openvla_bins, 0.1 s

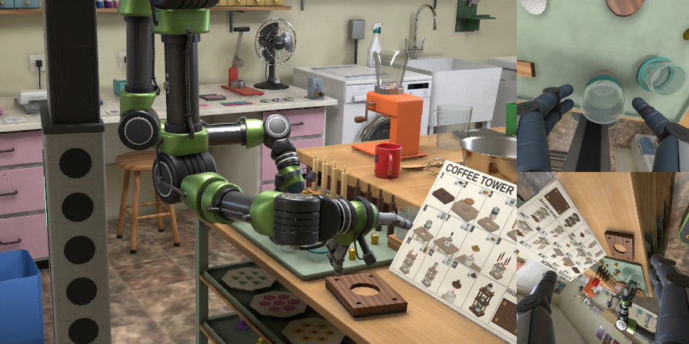R 204 133 1371, 38 42 82, -85 52 12, 126, tips 0 -75 146, 12 74 147, -12 74 147. L 77 130 1916, -3 96 27, 52 25 -81, 82, tips 0 50 145, 12 -49 147, -12 -49 147. Base. Camera 725, 2 -96 -27

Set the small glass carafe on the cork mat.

128 128 128 128 128 128 255 128 128 128 128 128 128 128 128 128 129 128 128 128 128 128 166 128 128 128 128 128 128 128 128 128 128 128 128
